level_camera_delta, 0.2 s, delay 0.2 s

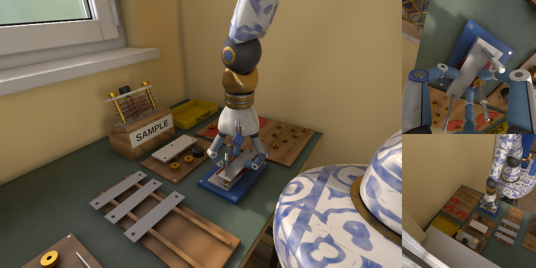R 71 330 439, 0 100 0, -79 0 62, 38, tips 0 -28 133, 22 14 131, -22 14 131. Base. Camera 365, -2 49 87, 100 5 0

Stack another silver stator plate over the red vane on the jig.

R499504499500500500510t500496500i506502501m495502501 B500500500
